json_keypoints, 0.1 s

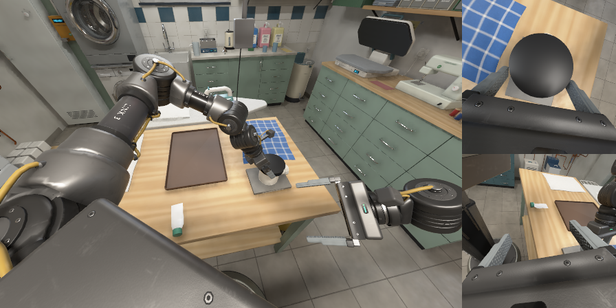R 345 -56 261, -26 85 -45, 78 46 42, 110. L 566 91 118, 36 -39 -85, -74 -67 0, 110. Base. Camera 122 36 622, 62 31 -72, 45 -90 0
{"right": {"points": [376.1, -158.5, 315.8, 294.1, -86.3, 234.0, 395.9, -26.3, 288.4]}, "left": {"points": [522.9, 137.5, 219.6, 517.7, 46.9, 117.7, 613.6, 134.6, 117.7]}, "base": [0.0, 0.0, 0.000]}

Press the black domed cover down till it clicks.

{"right": {"points": [376.2, -158.6, 315.8, 294.2, -86.3, 234.0, 395.9, -26.4, 288.4]}, "left": {"points": [520.1, 141.3, 231.6, 514.8, 50.8, 129.6, 610.6, 138.6, 129.5]}}
